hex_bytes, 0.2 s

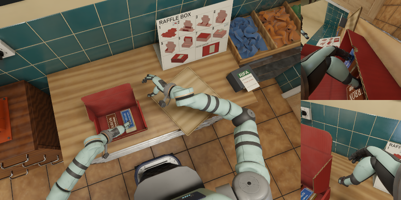R -11 783 301, -61 79 -3, -32 -20 93, 53, tips 12 6 104, 18 72 106, 4 72 105. L -146 960 148, -1 92 38, -88 18 -45, 79, tips 13 6 104, 18 -85 105, 4 -85 105. Base. Camera 1010, 0 95 30, 100 -1 0

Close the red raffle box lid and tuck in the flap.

8BB86577C74D65179B57D80080080080080080080080080080080080080080080035D800800800800800800800800800800800800
